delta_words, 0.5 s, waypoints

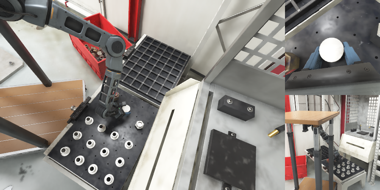R -7 985 420, 57 74 37, 54 0 -84, 59. Camera 1342, 10 87 48, 99 -11 0

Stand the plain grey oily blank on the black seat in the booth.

R left 2 up 5 near 1 tipaway 0 open 12
